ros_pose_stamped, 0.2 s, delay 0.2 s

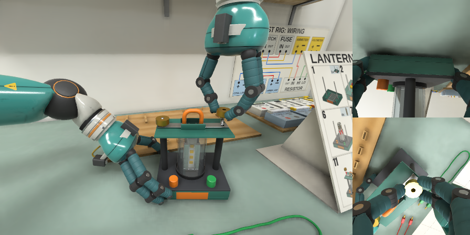R 404 -173 991, 0 0 -100, -86 -51 0, 16, tips 0 -16 145, 12 17 146, -12 18 146. L 434 -63 844, -20 -69 -69, 96 -28 0, 103, tips 0 60 146, 12 -60 147, -12 -60 147. Base. Head -16 24. Camera 197 -25 1078, 88 -25 -41, -27 -96 0
right_pose: {position: {x: 0.4037, y: -0.1725, z: 0.9914}, orientation: {x: -0.869, y: 0.494, z: 0.000, w: 0.001}}
right_gripper: {position: 0.0162}
right_thumb: {thumb_x: 0.0000, thumb_y: -0.0161, thumb_z: 0.1446}
right_index: {index_x: 0.0115, index_y: 0.0165, index_z: 0.1459}
right_middle: {middle_x: -0.0115, middle_y: 0.0179, middle_z: 0.1462}
left_pose: {position: {x: 0.4340, y: -0.0634, z: 0.8438}, orientation: {x: 0.735, y: 0.554, z: -0.313, w: 0.235}}
left_gripper: {position: 0.1033}
left_thumb: {thumb_x: 0.0000, thumb_y: 0.0603, thumb_z: 0.1459}
left_index: {index_x: 0.0115, index_y: -0.0601, index_z: 0.1471}
left_middle: {middle_x: -0.0115, middle_y: -0.0601, middle_z: 0.1471}
base: {forward: 0.0000, left: 0.0000, turn_left: 0.000}
head: {pan: -0.278, tilt: 0.419}

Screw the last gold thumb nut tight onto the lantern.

right_pose: {position: {x: 0.4059, y: -0.1724, z: 0.9876}, orientation: {x: -0.869, y: 0.494, z: 0.000, w: 0.001}}
right_gripper: {position: 0.0017}
right_thumb: {thumb_x: 0.0000, thumb_y: -0.0056, thumb_z: 0.1406}
right_index: {index_x: 0.0115, index_y: 0.0095, index_z: 0.1437}
right_middle: {middle_x: -0.0115, middle_y: 0.0087, middle_z: 0.1431}
left_pose: {position: {x: 0.4360, y: -0.0631, z: 0.8435}, orientation: {x: 0.732, y: 0.557, z: -0.311, w: 0.237}}
left_gripper: {position: 0.0888}
left_thumb: {thumb_x: 0.0000, thumb_y: 0.0234, thumb_z: 0.1449}
left_index: {index_x: 0.0115, index_y: -0.0280, index_z: 0.1471}
left_middle: {middle_x: -0.0115, middle_y: -0.0280, middle_z: 0.1471}
head: {pan: -0.277, tilt: 0.418}
